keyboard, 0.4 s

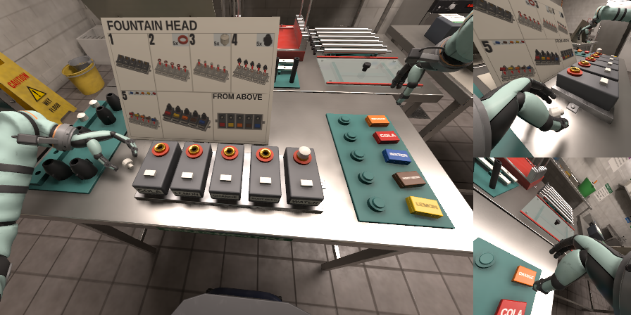R 416 289 418, 0 100 0, 35 0 94, 59, tips 13 3 105, 18 75 105, 4 75 105. L -302 373 274, 60 65 -46, -61 0 -79, 43, tips 13 -11 105, 18 -67 105, 3 -67 106. Base. Head 5 37. Camera 405, -2 81 59, 100 3 0

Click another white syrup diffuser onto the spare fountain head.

L> d1 f12 x1
